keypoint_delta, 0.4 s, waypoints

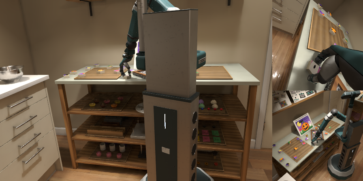R -95 369 1553, 18 98 -9, -70 19 69, 52, tips 15 13 124, 21 80 126, 4 80 126. Base. Camera 402, -2 31 95, 100 6 0

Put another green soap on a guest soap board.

R507466502501499495496500502t500500500i500501500m500501500 B500500500
